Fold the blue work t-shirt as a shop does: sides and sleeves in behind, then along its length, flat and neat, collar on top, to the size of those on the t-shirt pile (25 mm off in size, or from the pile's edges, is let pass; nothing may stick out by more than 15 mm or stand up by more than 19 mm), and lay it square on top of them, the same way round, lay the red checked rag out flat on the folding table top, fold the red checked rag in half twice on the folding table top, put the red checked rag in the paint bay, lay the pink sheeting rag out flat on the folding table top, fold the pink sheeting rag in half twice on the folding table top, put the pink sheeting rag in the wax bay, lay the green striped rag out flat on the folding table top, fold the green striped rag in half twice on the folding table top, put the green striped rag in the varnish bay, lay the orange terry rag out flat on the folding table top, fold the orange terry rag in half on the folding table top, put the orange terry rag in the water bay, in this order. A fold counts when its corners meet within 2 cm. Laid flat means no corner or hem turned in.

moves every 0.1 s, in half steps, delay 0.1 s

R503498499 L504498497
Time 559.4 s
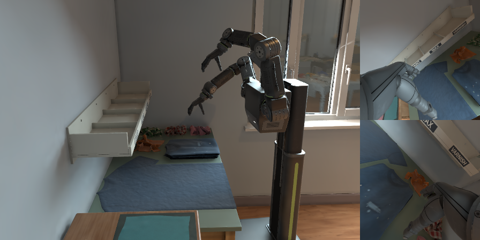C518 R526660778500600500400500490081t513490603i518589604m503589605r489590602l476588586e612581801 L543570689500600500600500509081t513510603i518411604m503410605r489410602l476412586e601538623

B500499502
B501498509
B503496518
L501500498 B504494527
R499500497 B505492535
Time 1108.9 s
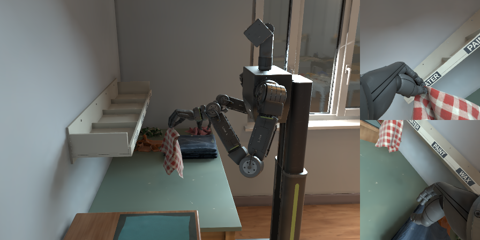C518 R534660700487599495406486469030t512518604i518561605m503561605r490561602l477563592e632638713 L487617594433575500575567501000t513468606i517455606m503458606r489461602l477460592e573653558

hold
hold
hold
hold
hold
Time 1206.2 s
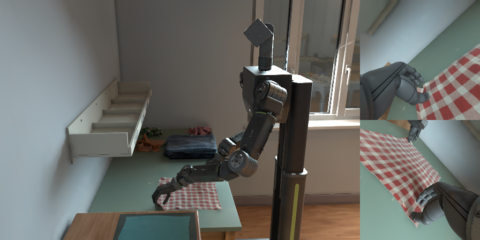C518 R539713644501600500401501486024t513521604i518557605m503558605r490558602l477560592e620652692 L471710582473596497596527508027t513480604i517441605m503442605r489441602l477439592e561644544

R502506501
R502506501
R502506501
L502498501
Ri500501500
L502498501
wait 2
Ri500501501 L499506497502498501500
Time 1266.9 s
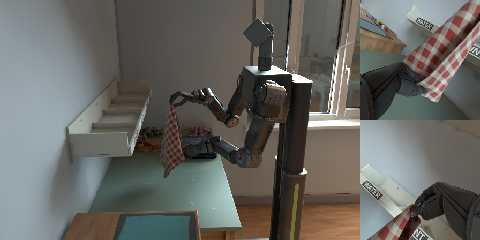C518 R489608648423558472446418480000t514536602i517549604m503548604r490545602l477546592e574648710 L496672650418526552553500585000t512468606i517457606m503458606r490461602l477460591e575655582

hold
hold
hold
Li496509496
hold
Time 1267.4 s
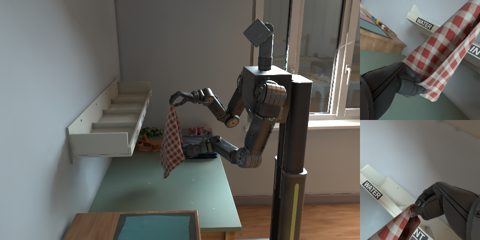C518 R489608648423558472446418480000t514536602i517549604m503548604r490545602l477546592e574648710 L496672650418526552553500585000t512467606i520460605m503458606r490462602l477460591e575655582

hold
hold
hold
hold
Lm501506497
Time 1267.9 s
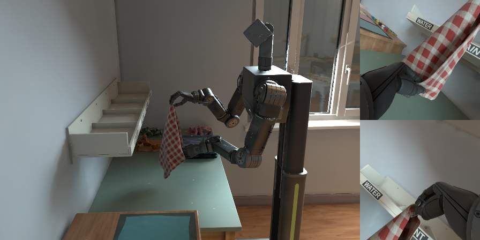C518 R489608648423558472446418480000t514536602i517549604m503548604r490545602l477546592e574648710 L496672650418526552553500585000t511465605i518458606m502458606r490462602l477460591e575655582

hold
hold
hold
hold
hold
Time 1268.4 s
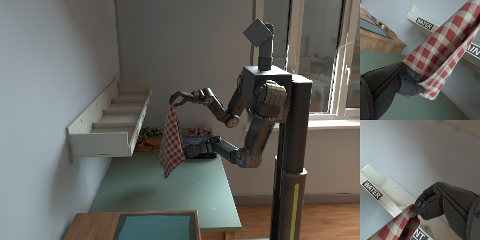C518 R489608648423558472446418480000t514536602i517549604m503548604r490545602l477546592e574648710 L496672650418526552553500585000t511465605i518458606m502458606r490462602l477460591e575655582

hold
hold
hold
hold
hold
hold
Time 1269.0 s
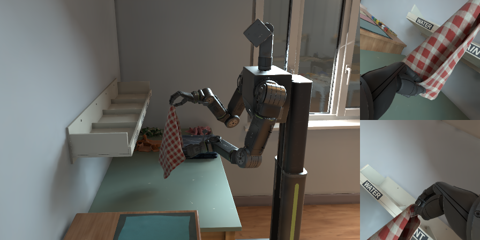C518 R489608648423558472446418480000t514536602i517549604m503548604r490545602l477546592e574648710 L496672650418526552553500585000t511465605i518458606m502458606r490462602l477460591e575655582

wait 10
R501500498 L506498492496502500500
R500500500501502498500 L511496485491504500500e515504487
R500500500501504498500 L520494476486506502500e530508479
R502500501501506498500 L524490467480506504500e542512471
R502502501501506498500 L531486457476508504500e549512461
R501504503502508496500 L533480449470510504500
